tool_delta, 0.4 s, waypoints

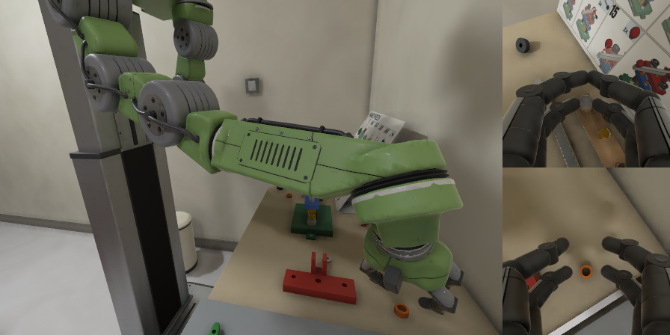R 231 291 303, 41 82 40, 70 0 -72, 34, tips 18 -25 147, 18 25 146, -18 25 146, -18 -25 146. L 234 276 821, 56 62 55, 70 0 -71, 0, tips 19 8 144, 18 -5 143, -18 -14 146, -18 14 146. Base. Camera 345, -2 28 96, 100 6 0

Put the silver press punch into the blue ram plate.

R499500500501499500501t500500500i500500500m500500500r500500500 L500477432500500500500t500496498i500506497m500514494r500486494 B500500500
